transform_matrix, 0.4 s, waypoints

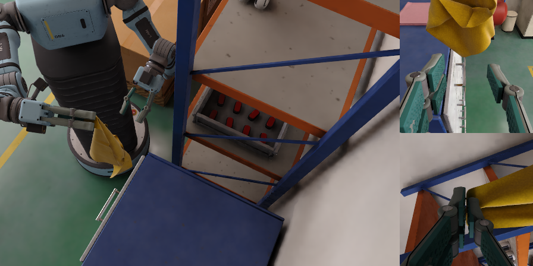R 594 3 1552, 43 90 -4, -33 12 -94, 2. L 479 122 1308, 65 -66 -37, -71 -70 0, 50. Camera 1025 68 2367, -36 21 -91, 33 94 8
right matrix: 0.842 -0.327 0.428 0.594 -0.413 0.118 0.903 0.003 -0.346 -0.938 -0.036 1.552; gripper: 0.002
left matrix: 0.258 -0.711 0.654 0.479 -0.260 -0.703 -0.662 0.122 0.930 0.000 -0.366 1.308; gripper: 0.050

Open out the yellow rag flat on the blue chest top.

right matrix: 0.897 -0.341 0.282 0.582 -0.275 0.069 0.959 -0.007 -0.346 -0.938 -0.031 1.540; gripper: 0.000
left matrix: 0.214 -0.789 0.576 0.477 -0.273 -0.615 -0.740 0.118 0.938 0.001 -0.347 1.310; gripper: 0.046
